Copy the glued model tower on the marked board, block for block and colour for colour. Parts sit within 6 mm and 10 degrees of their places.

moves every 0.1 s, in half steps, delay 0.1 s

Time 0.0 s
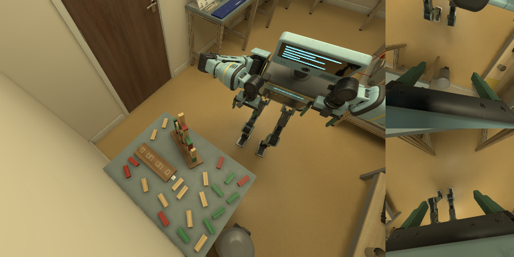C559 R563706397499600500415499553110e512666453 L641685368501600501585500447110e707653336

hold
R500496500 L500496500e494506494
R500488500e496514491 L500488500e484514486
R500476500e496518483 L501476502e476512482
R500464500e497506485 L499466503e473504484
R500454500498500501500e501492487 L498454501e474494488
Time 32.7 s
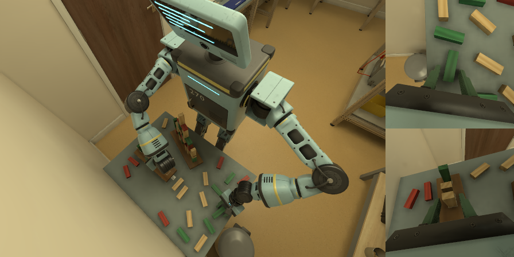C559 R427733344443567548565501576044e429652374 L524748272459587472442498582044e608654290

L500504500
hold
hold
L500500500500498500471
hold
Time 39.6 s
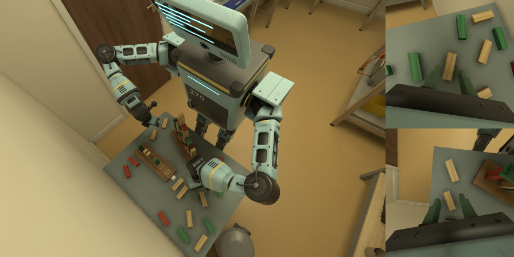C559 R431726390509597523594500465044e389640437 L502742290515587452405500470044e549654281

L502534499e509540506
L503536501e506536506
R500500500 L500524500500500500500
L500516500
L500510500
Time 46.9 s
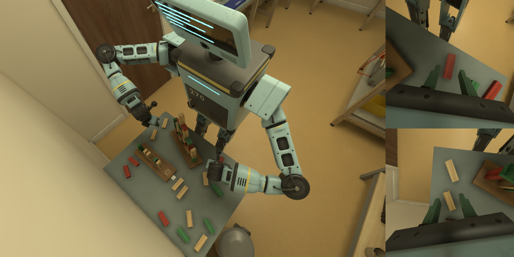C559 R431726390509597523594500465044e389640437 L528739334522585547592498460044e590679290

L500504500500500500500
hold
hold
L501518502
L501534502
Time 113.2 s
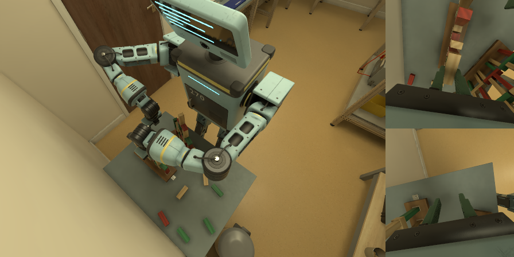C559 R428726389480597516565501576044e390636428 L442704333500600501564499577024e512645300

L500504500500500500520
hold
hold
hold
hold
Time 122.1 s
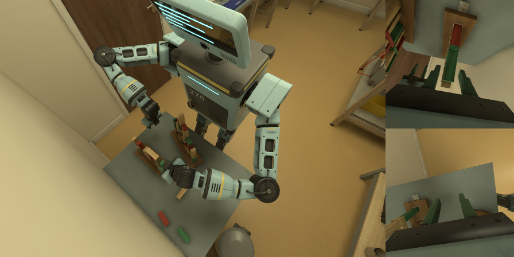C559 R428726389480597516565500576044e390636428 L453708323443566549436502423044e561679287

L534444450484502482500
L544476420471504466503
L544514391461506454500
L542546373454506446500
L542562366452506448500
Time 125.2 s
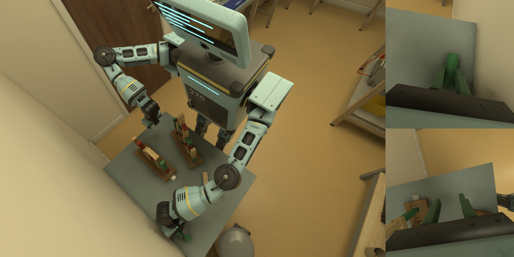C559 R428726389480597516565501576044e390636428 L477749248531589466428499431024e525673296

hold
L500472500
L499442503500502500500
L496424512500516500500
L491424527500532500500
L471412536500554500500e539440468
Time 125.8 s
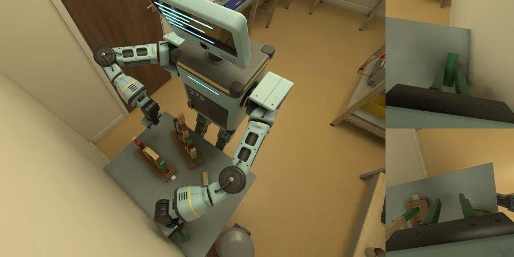C559 R428726389480597516565501576044e390636428 L476737250528588463422498437024e533664288

L445404540502572499500
L429406548501580497500
L422418557501582497500
L420422563500582500500
L420428572501582502500
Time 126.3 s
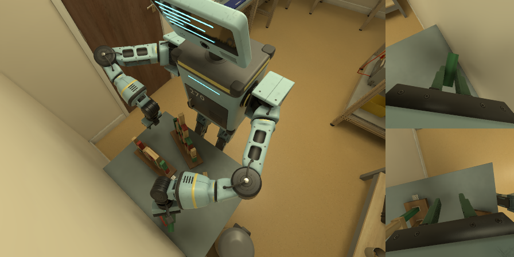C559 R428726390480597516565500576044e390636428 L462715261502588453400499494024e537652285

L421438584500582500500
L425442594500582500500
L429448600500584500500
L435454606502584499500e481476507
L441462612502582499500e476480511
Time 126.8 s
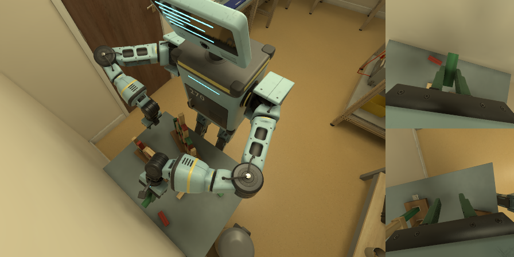C559 R428726389480597516565501576044e391636428 L442698285468588465425499566024e534644286

L447466617500582500500e473488513
L453472623501584502500e471496514
L461480627500584500500
L469488629500586500500
L478496628502586499500
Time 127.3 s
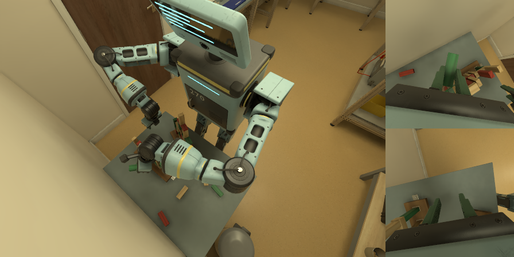C559 R428726389480597516565501576044e390636428 L428689321453588501501499600024e523641291

L488508607502578499500
L495518584501564502500
L501522557501546502500
L502520532500530500500
L501512513500516500500
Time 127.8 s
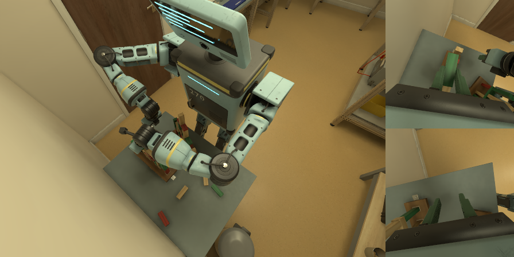C559 R428726389480597516565501576044e390636428 L425692343461588527555499584024e517646296

L500504504
hold
hold
L500522504500504500500
L501542509500508500500
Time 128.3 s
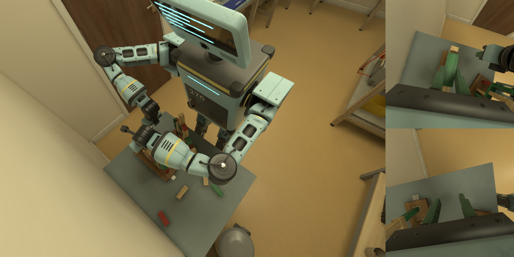C559 R428726389480597516565501576044e390636428 L426694345463588530561499579024e516648296

L500542507500506500500
L501528502
L500518500
L500512500
L500508500
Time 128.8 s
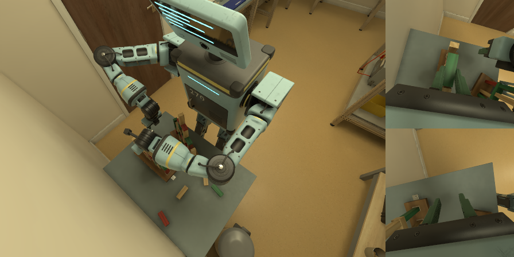C559 R428726389480597516565501576044e390636428 L426702346464588531564499577024e515653297

L500506500500502500520
hold
hold
hold
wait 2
L500468500
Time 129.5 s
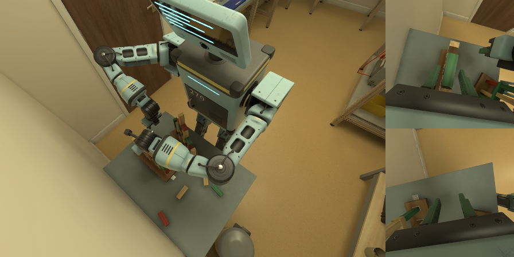C559 R428726389480597516565501576044e390636428 L426703346464588532564499576044e515654297

L501434497500496500500
L501418476500482500500
L505430449500464500500
L516458414500446500500
L533492389501432502500
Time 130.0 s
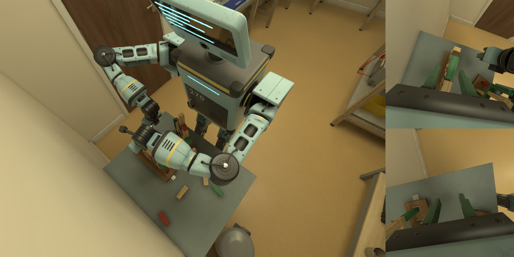C559 R428726390480597516565501576044e390636428 L426688341460588526553499585044e518645295

L551520384501428502500
L565538394499430503500e579500461
L575554409498434501500e577508468
L582564421500438500500e574520474
L587574435500440500500e570534479
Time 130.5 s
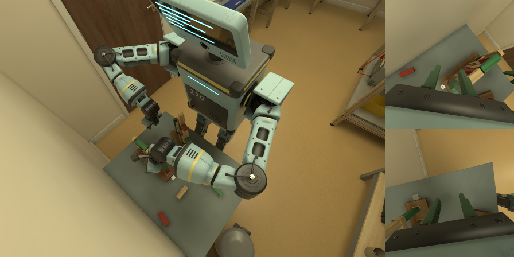C559 R428726389480597516565501576044e390636428 L443696311452587494487499599044e542645283

L588578448501442502500e564540485
L588588460500446500500e556546490
L586592471498450501500e546552497
L579600483498452501500e535560503
L570604491500456500500e526564507
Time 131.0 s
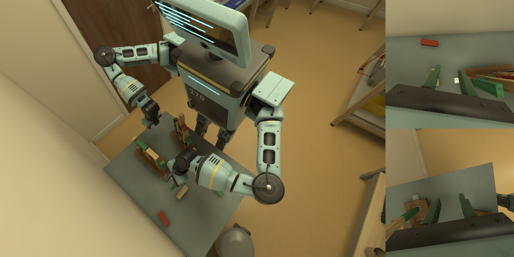C559 R428726389480597516565500576044e390636428 L466719299460587471440499580044e556658281

L553592497500464500500e514558510
L536578501500474500500e503548512
L519556500500484500500
L508540502
L501520502
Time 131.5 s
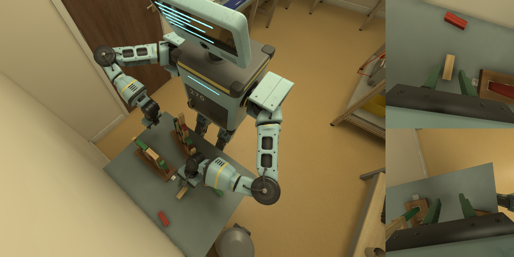C559 R428725389480597516565501576044e390636428 L477739298469587462422499562044e558669283

L501506502
hold
L500500500
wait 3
L497498499
hold
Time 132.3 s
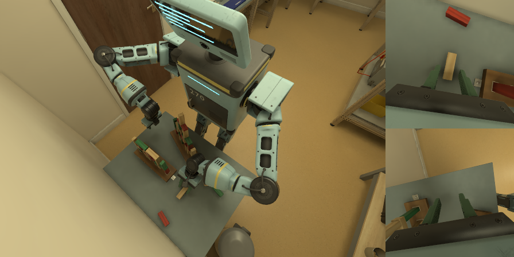C559 R428726389480597516565501576044e390636428 L477742298469587462421499562044e558670283

hold
hold
L502518499
L502534499
L502534499
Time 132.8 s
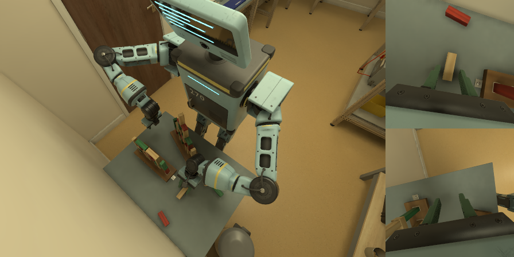C559 R428726389480597516565501576044e390636428 L477745298469587462421499562044e558672284

L500524500
L501516502
L501510502
hold
hold
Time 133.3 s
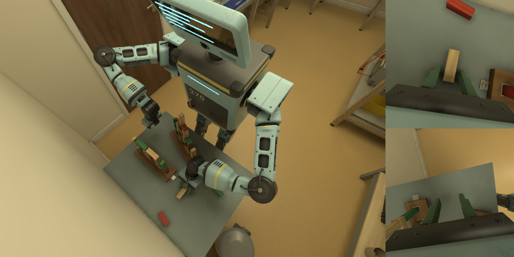C559 R428726389480597516565501576044e390636428 L477749298469587462421499562044e558674285

L500500500500498500471
hold
hold
hold
hold
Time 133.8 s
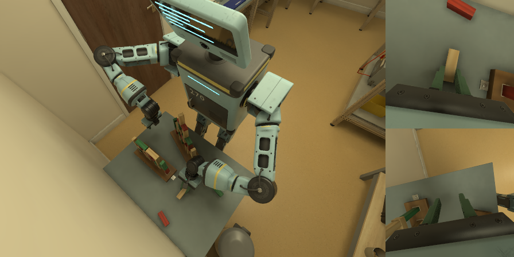C559 R428726389480597516565501576044e390636428 L477749298469587461421499561024e557675285

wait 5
L500472500e500480493
L501442502e503466486
L501420513508494502500e507460486
L504414528520486501500e509462487
L501402549532478501500e502462489
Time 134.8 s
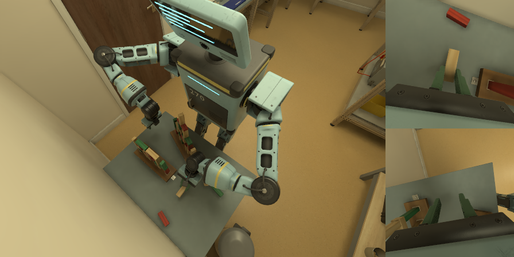C559 R428726389480597516565501576044e390636428 L477736300469588464419496558024e558669283

L500402567542472502500e495466492
L491402579547466503500e485472495
L483404585551464505500e477478498
L472406589555462505500e469486501
L460410590559460507500e464494504
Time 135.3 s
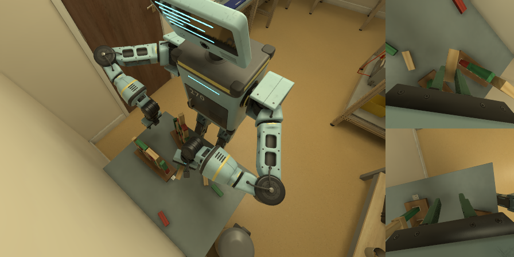C559 R428726389480597516565500576044e390636428 L475707322472596498406473522024e554660281

L444412586564456507500e460502509
L430416580571452507500e458512513
L413422568574448507500
L399432553576446508500
L387444535577446510500
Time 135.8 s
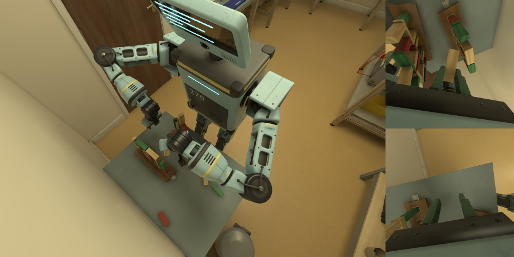C559 R428726389480597516565500576044e390636428 L457687340460584537410472467024e545662284

L382460516576448511500
L395486503563454509500
L418510498548464508500
L446522501529478505500
L468526506514490503500
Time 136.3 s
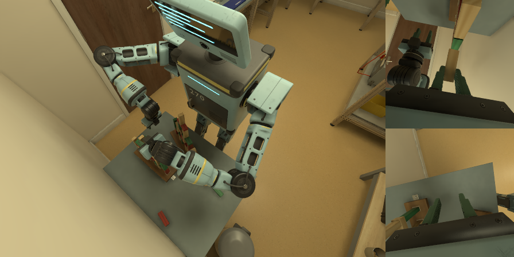C559 R428726389480597516565501576044e390636428 L431682344436553556433499425024e536676291

L486518504
L497508502
hold
hold
L497510502
L493518504
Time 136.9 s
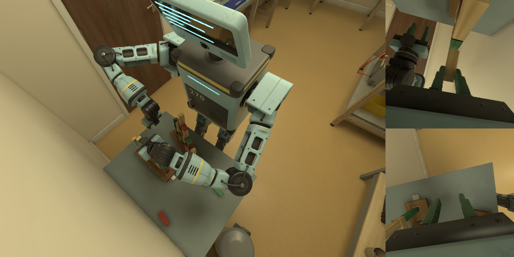C559 R428726389480597516565501576044e390636428 L428684345434550556435501424024e535679294

L495518503
L498512501
L500508500
L500504500500500500520
L500502500
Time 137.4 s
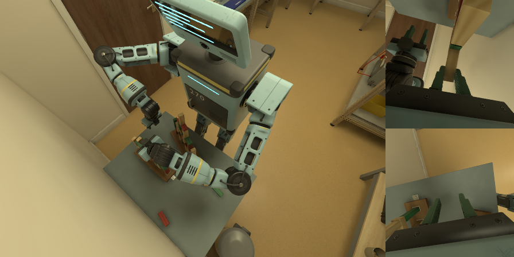C559 R428726389480597516565501576044e390636428 L427688345434550556435501424024e535681295

hold
hold
hold
hold
L509466492
L521438484497504502500
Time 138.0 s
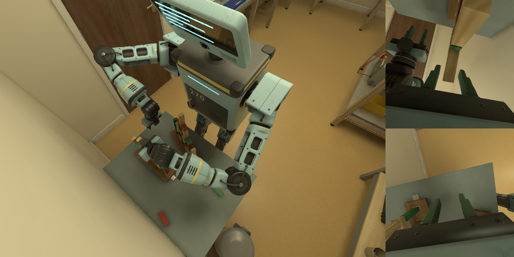C559 R428726389480597516565501576044e390636428 L427688345434550556435501424044e535681295

L539440475485520514500
L557462471474538526500
L571488466463552535500
L580508465458560541500
L588524463456564542500
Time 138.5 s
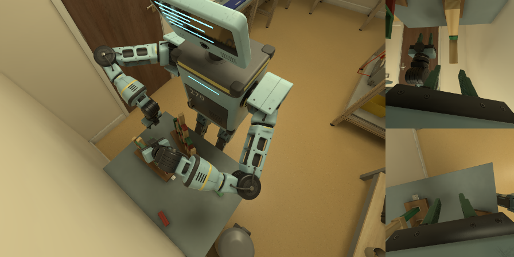C559 R428726389480597516565501576044e390636428 L439677339440550563421476444044e543677289

L596534460455566545500
L604544455454568546500
L609550451452568547500
L612554449452568547500
L611558448453568545500
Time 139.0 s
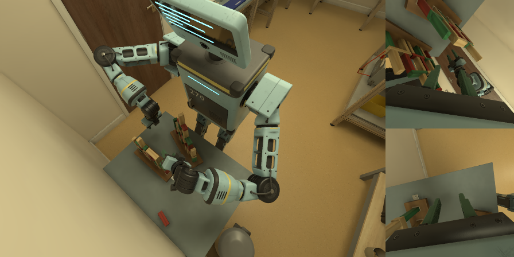C559 R428726389480597516565501576044e390636428 L466686327458557571429431514044e562680287

L609564447453566545500
L607566448454566544500
L604570447454564544500
L601572447454564544500
L597578447455564541500
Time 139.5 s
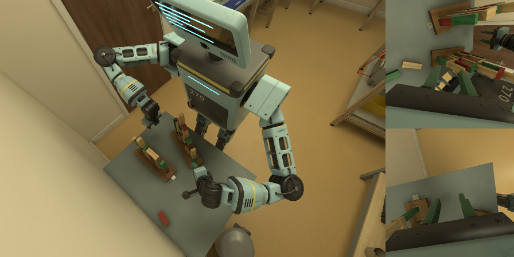C559 R428726389480597516565501576044e390636428 L494703313471572563488432572044e585680289

L591580449456562542500
L584588453456562542500
L576594456456562542500
L560590464460556538500
L540578474467546530500
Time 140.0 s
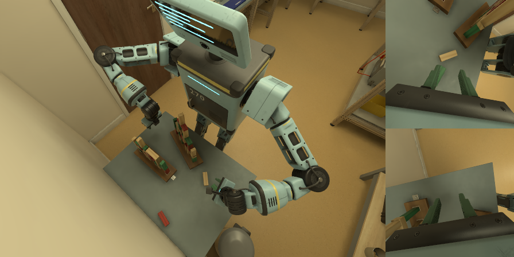C559 R428726389480597516565501576044e390636428 L518726300471584547555474580044e608675296

L524562485478530521500
L510544494489516512500
L503524498495506503500
L500510500
hold
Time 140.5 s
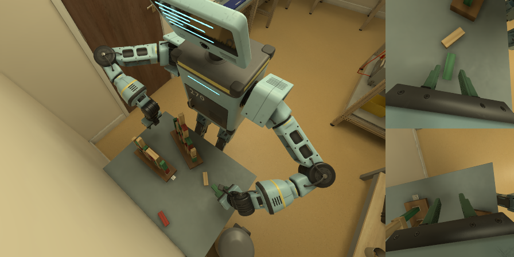C559 R428726389480597516565501576044e390636428 L524741296467586539575499566044e613675299

L500500500500500500500
hold
hold
L500512500
L500528500500502500500
L500534500
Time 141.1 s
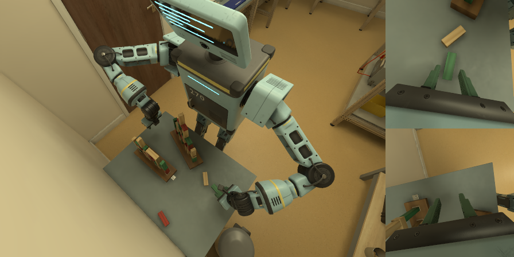C559 R428726389480597516565501576044e390636428 L524743295467586539575499566044e612675300

L500528500
L500518500
L500510500
hold
L500502500
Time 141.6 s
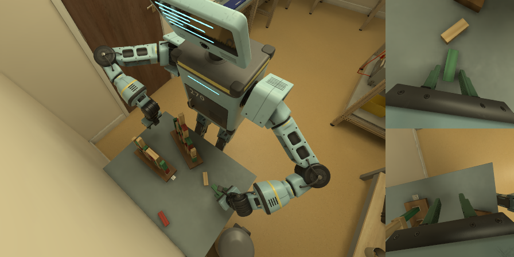C559 R428726389480597516565501576044e390636428 L524748295467586539576499565044e611679300

L500502500500500500471
hold
hold
hold
hold
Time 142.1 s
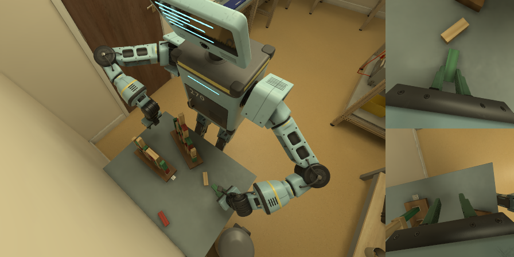C559 R428726389480597516565501576044e390636428 L524748295467586539576499565024e611679300

hold
L500470500
L498440501502496499500
L487416506513482487500
L475406516527464476500
L455404526537450465500
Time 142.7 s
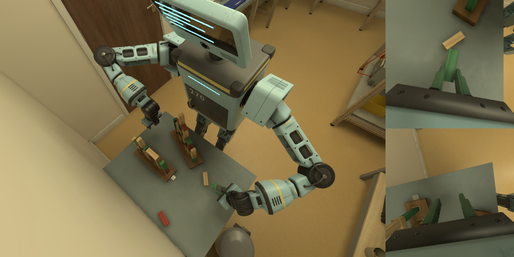C559 R428726389480597516565501576044e390636428 L522735297469585542569490572024e612675299

L439406534542442459500
L426412540546438456500
L417418544547434455500e424496463
L409422547548432453500e422480460
L403424545550432452500e420490468
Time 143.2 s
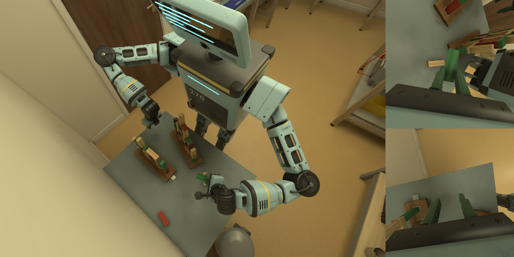C559 R428726389480597516565501576044e390636428 L504711307474576559509441580024e596677291

L398430549551430450500
L394434549551428450500
L393436547551426450500
L394442546551428450500
L397448543550428452500
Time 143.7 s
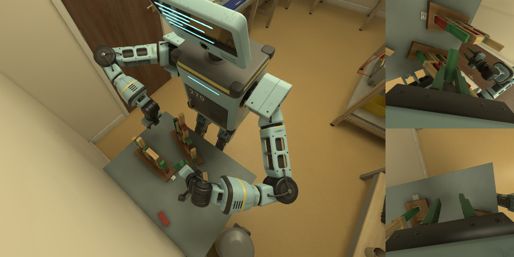C559 R428726389480597516565501576044e390636428 L476692320463559571437427527024e574676285

L400456540550428452500
L402460539550428452500e448454486
L405466537550428452500e452410476
L414476529548430453500e454396480
L433492522541440460500e459424491
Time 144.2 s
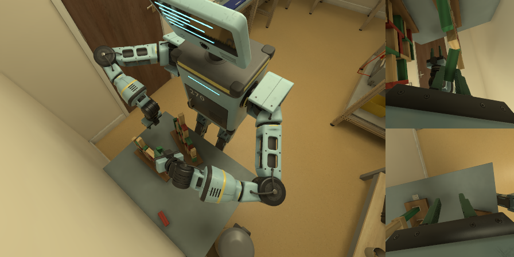C559 R428725389480597516565501576044e390636428 L448681332441549564420476445024e555660281

L451508517532454468500e466456498
L465518515520470480500
L477520512512482490500
L490512506506492494500
L498504501
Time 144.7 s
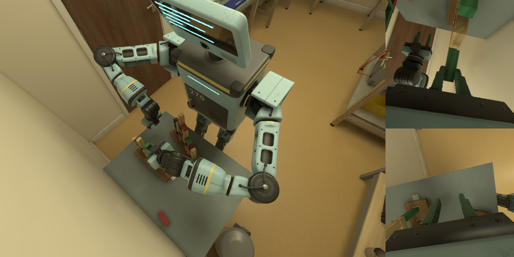C559 R428726389480597516565500576044e390636428 L439684336434550557435501424024e549654281

hold
hold
L497510502
L493518504500498500500
L493518504
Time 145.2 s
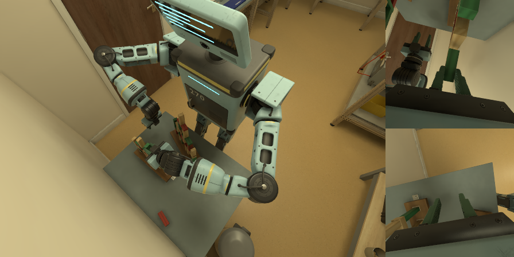C559 R428726389480597516565501576044e390636428 L438686336435551556435501424024e548655282

L498512501
L500508500
L502506499500500500520
hold
hold
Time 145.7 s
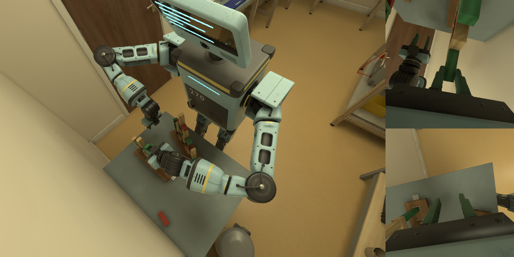C559 R428726389480597516565501576044e390636428 L438688336434550556436501423032e547656282

hold
hold
hold
L507466493
L518438479499500498500
L529448453487504487500
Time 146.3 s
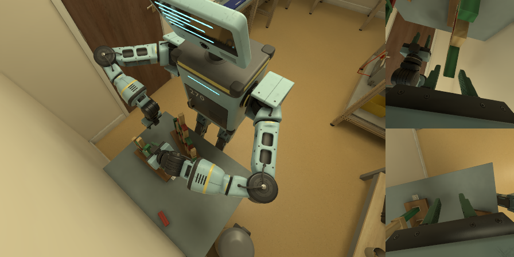C559 R428726389480597516565501576044e390636428 L440681334434551556436501423044e550652281

L536484430477508475527
L531524407470510465500
L525562394465510461500
L522582391465512463500
L523590395466510465500
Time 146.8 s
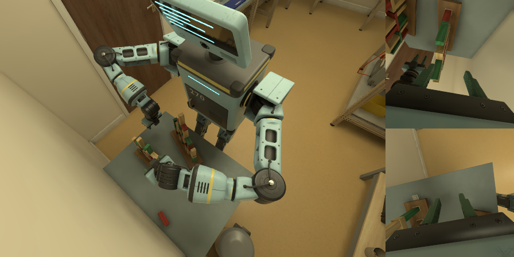C559 R428726389480597516565500576044e390636428 L447687313455578544430501428071e549644281

L523596399467508467500
L524600404467508471500
L523604409468508473500
L521608415469508474500
L518614424470508476500
